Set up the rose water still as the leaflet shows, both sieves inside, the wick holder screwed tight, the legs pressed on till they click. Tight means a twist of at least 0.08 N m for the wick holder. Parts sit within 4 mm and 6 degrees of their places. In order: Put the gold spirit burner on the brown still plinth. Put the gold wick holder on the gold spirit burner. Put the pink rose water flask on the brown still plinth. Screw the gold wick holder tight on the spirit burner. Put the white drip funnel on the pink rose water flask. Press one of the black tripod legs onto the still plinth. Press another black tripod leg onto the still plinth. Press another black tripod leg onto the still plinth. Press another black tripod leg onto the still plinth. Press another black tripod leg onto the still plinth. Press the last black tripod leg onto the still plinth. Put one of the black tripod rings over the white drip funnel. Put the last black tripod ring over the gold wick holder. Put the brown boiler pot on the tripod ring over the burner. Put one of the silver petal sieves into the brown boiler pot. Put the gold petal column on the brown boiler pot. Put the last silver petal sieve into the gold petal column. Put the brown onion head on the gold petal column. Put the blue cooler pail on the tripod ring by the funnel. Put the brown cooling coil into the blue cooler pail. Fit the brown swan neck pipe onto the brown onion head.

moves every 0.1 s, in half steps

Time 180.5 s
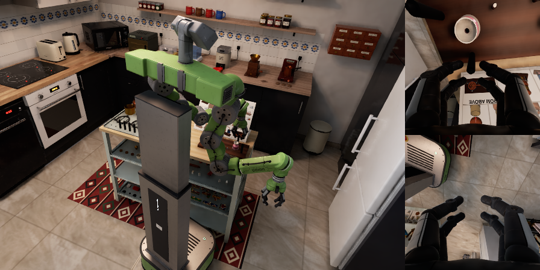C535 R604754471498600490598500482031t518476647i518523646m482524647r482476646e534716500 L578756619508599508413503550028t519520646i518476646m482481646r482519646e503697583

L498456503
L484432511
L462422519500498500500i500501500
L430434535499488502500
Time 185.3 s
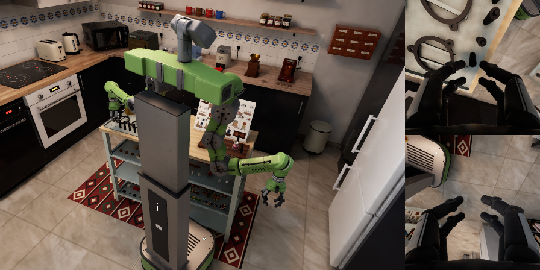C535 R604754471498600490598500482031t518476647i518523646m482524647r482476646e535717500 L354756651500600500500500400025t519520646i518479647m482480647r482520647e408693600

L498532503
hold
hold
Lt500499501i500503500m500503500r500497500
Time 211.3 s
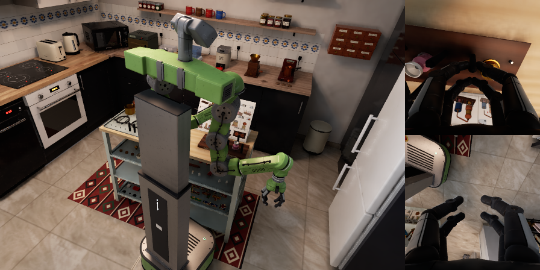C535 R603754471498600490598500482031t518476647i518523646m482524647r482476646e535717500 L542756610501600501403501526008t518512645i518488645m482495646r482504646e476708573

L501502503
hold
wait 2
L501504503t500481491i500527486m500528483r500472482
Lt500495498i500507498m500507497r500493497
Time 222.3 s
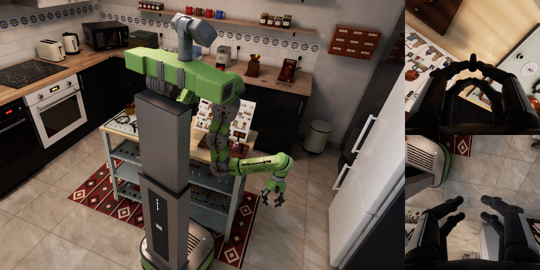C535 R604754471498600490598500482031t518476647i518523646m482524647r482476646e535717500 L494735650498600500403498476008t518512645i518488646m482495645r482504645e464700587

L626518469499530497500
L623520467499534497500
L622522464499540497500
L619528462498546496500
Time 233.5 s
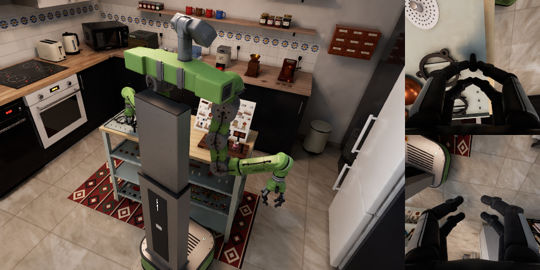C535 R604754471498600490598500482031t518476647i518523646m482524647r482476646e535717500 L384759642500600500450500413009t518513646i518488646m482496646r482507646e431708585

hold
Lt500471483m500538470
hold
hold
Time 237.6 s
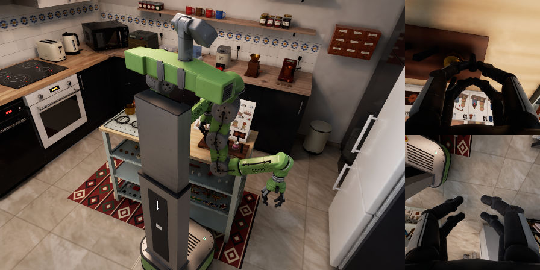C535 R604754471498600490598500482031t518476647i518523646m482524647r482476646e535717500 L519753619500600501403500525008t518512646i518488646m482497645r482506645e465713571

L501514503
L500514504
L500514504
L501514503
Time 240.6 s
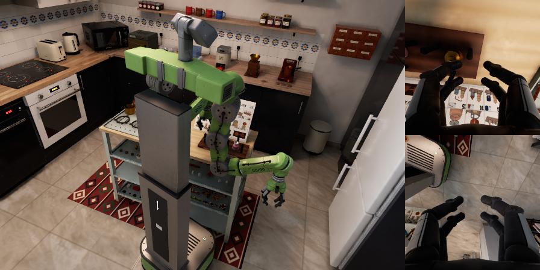C535 R604754471498600490598500482031t518476647i518523646m482524647r482476646e534717500 L517742622501600501403500525043t518530647i518471647m482471647r482528647e466710572

L432462573500490500500t500517500i500481500m500481500r500519500
L415488589501486503500t500518500i500481500m500481500r500520500
L411502593501486503500t500518500i500481500m500481500r500520500
L405512587502488501500t500518500i500481500m500481500r500519500
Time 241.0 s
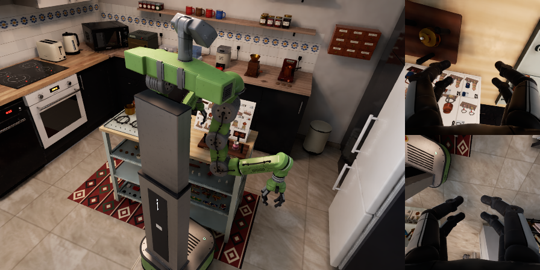C535 R603754471498600490598500482031t518476647i518523646m482524647r482476646e534717500 L500739639501600501401500517087t518552647i518449647m482449647r482552647e464705578

L399518577502488501500t500516500i500482500m500482500r500517500
L391522564502488501500t500513500
L387524555501488503500
L381526545501490503500t500503500
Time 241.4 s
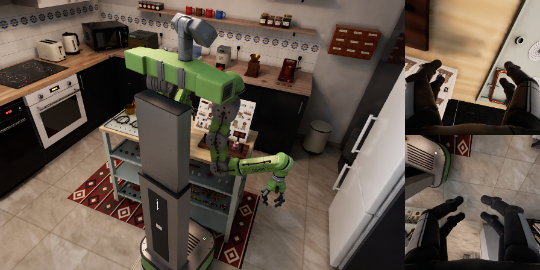C535 R604754471498600490598500482031t518476647i518523646m482524647r482476646e535717500 L477742651500600501400500508117t518567647i518434647m482434647r482565647e459706583

L379528537499490502500t500499500
L379530529499490502500
L378528524499492502500
L376530518499492502500
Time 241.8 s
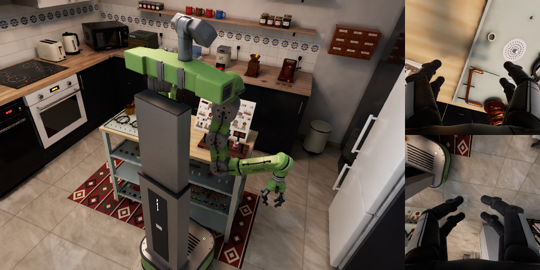C535 R603754471498600490598500482031t518476647i518523646m482524647r482476646e535717500 L452747656501600500400501502116t518566647i518434647m482434647r482565647e452707585

L376530518499490502500
L378532519499490502500
L377532521501490503500
L377532521501490503500
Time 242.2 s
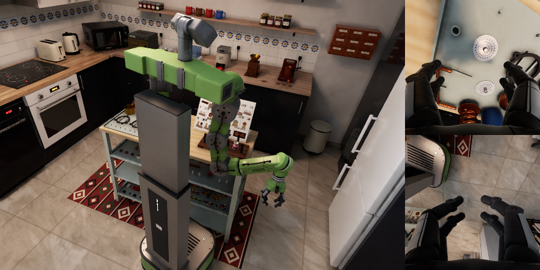C535 R604754471498600490598500482031t518476647i518523646m482524647r482476646e535717500 L427752660501600500400501495116t518566647i518434647m482434647r482565647e445707589

L375530520501490503500
L377530521501490503500
L377532521502488501500
L388534518502488501500
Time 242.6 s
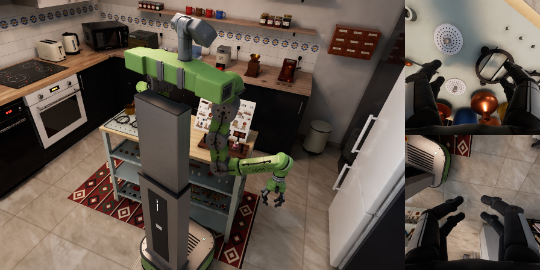C535 R604754471498600490598500482031t518476647i518523646m482524647r482476646e535717500 L402758663501600500401501487116t518566647i518434647m482434647r482565647e435704596

L402536518501490503500
L432540515
L460542511
L484534507
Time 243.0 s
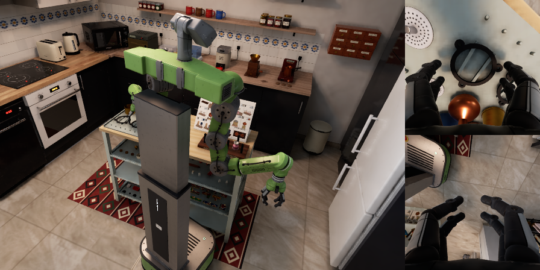C535 R603754471498600490598500482031t518476647i518523646m482524647r482476646e535717500 L389765664500600499401500484116t519566647i518434647m482434647r482565647e427700601

hold
hold
hold
L498518503
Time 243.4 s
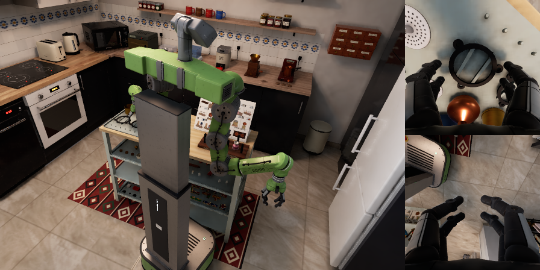C535 R604754471498600490598500482031t518476647i518523646m482524647r482476646e535717500 L389766665500600500401500484116t518566647i518434647m482434647r482565647e427701601

L498530503
L498532503
L499526506
hold
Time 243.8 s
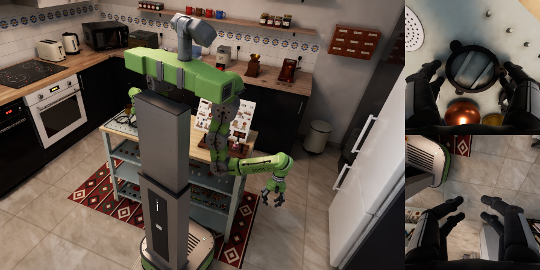C535 R603754471498600490598500482031t518476647i518523646m482524647r482476646e535717500 L389771664500600500401500484116t518566647i518434647m482434647r482565647e427701601

L497510505
hold
Lt500497500i500502500m500501500r500498500
Lt500492500i500507500m500507500r500493500
Lt500489500i500511500m500511500r500489500
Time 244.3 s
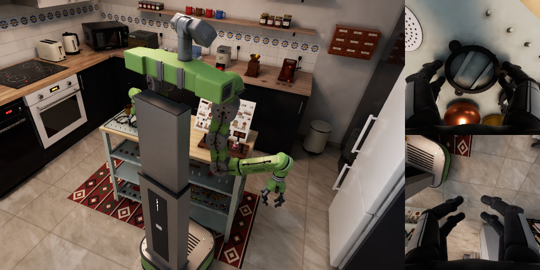C535 R604754471498600490598500482031t518476647i518523646m482524647r482476646e535717500 L389771664500600500401500484107t518561647i518438647m482438647r482561647e427701601

Lt500491499i500511499m500510499r500489499
Lt500493500i500511500m500510500r500489500
L500504504t500504500i500501500m500500499r500499500
L500504504t500500501i500508501m500508501r500492501
Lt500493501i500517501m500517501r500483501
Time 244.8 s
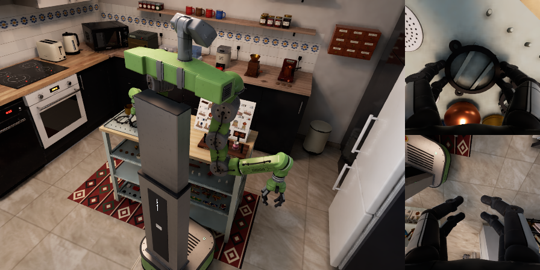C535 R603754471498600490598500482031t518476647i518523646m482524647r482476646e535717500 L389771664500600500401500484098t519558647i518444647m482444646r482556647e427701601

Lt500488502i500523501m500522501r500477501
Lt500489501r500476500
Li500520500
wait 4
L497506505
hold
hold
hold
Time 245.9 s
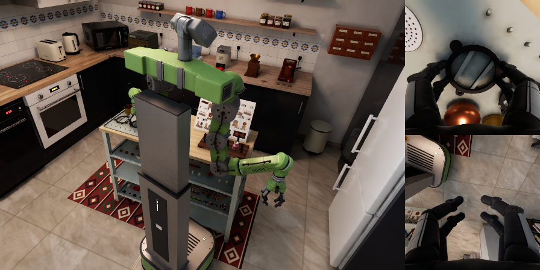C535 R604754471498600490598500482031t518476647i518523646m482524647r482476646e535717500 L389771664500600500401500484094t519556648i518446647m482446647r482556647e427701601

L500488504
L502466504
L517444503
L540434499
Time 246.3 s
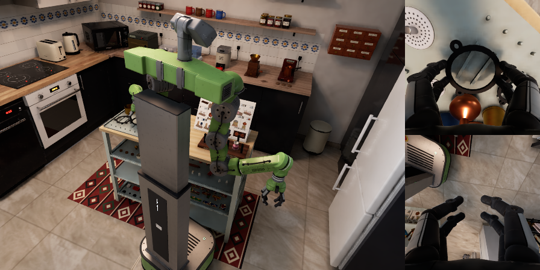C535 R603754471498600490598500482031t518476647i518523646m482524647r482476646e535717500 L392762664499600500401499484094t519556648i518446647m482447647r482556647e428701600

L572432497498514499500
L597440494498528499500
L615454492499538497500
L622466492501542498500
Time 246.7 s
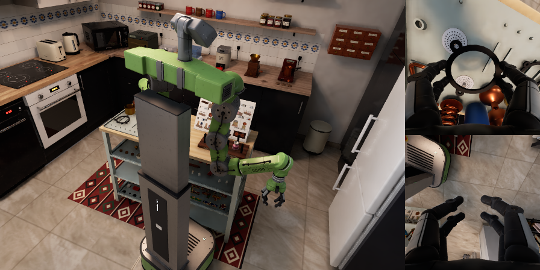C535 R604754471498600490598500482031t518476647i518523646m482524647r482476646e535717500 L412750662500600501400500504094t519556648i518446647m482447647r482556647e437704594

L625476492498542499500
L626482490498540499500
L625484487498540499500
L626486485499540497500
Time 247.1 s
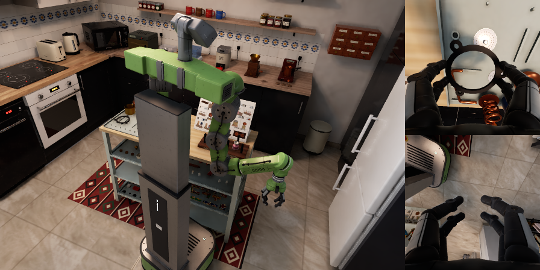C535 R604754471498600490598500482031t518476647i518523646m482524647r482476646e535717500 L438745659499600502405499532094t519556648i518446647m482447647r482556647e447705588

L624488484499540497500
L626490481499540497500
L626492478498540499500
L626492474498540499500
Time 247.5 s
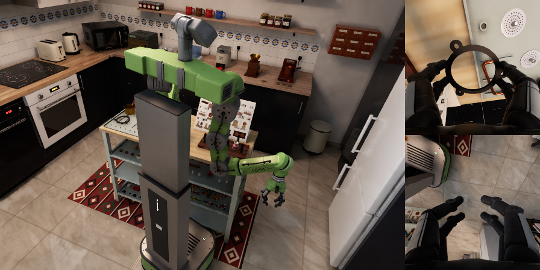C535 R604754471498600490598500482031t518476647i518523646m482524647r482476646e535717500 L463741654500600502418499557094t519556648i518446647m482447647r482556647e454705584

L624492470498540499500
L623494467498540499500
L622496464498542499500
L622496462498542499500
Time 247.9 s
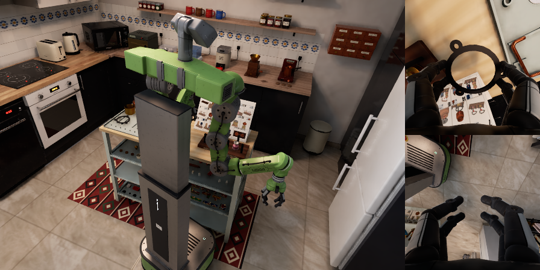C535 R604754471498600490598500482031t518476647i518523646m482524647r482476646e535717500 L489739646500600502438498579094t519556648i518446647m482447647r482556647e460704581

L620498456497544498500
L620498453498544496500
L619500451499542497500
L616502449498542499500
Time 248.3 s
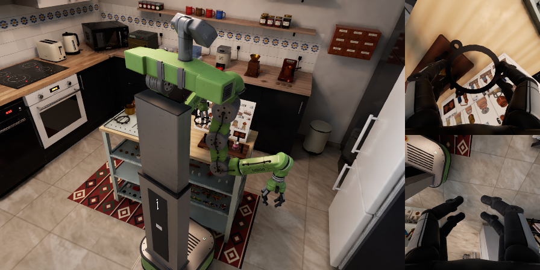C535 R604754471498600490598500482031t518476647i518523646m482524647r482476646e535717500 L513738636500600501464499593094t519556648i518446647m482447647r482556647e467703580

L615502446498542499500
L616500444498542499500
L615500441498540499500
L613502438498540499500
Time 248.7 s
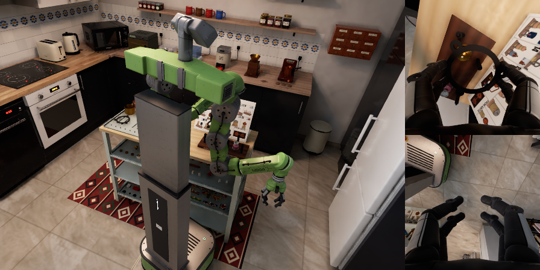C535 R604754471498600490598500482031t518476647i518523646m482524647r482476646e534717500 L537738624500600500492500600094t519556648i518446647m482447647r482556647e478701580

L611504437498542499500
L611506437501544498500
L611510437501550498500
L606516438498552499500
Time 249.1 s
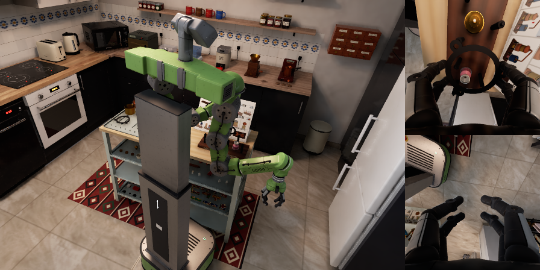C535 R604754471498600490598500482031t518476647i518523646m482524647r482476646e534717500 L559739610499600500525500597094t519556648i518446647m482447647r482556647e491698579

L591526447498536499500
L569536460
L540540477
L517538492
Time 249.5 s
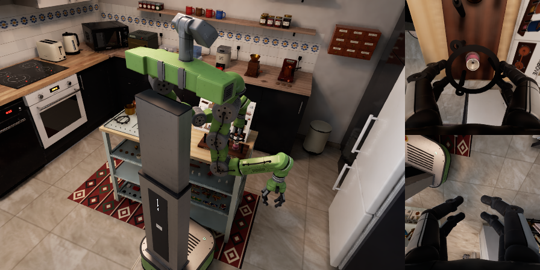C535 R604754471498600490598500482031t518476647i518523646m482524647r482476646e534717500 L571746602499600500536500593094t519556648i518446647m482447647r482556647e500695577

L502526501
L500512504
Le498486492
hold
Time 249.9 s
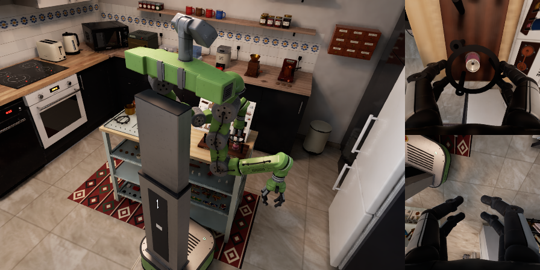C535 R603754471498600490598500482031t518476647i518523646m482524647r482476646e534717500 L572748602500600500536500593094t519556648i518446647m482447647r482556647e500696577

hold
hold
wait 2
L499500502
Lt499490501i501520500m501519500r501475500
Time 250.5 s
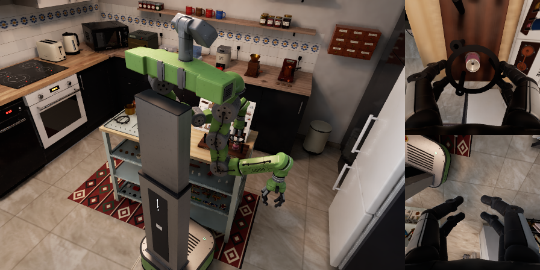C535 R604754471498600490598500482031t518476647i518523646m482524647r482476646e534717500 L572748602500600500536500593094t519556648i518446647m482447647r482556647e500695577

hold
hold
L501502503500502500500
L502506501
L502508501
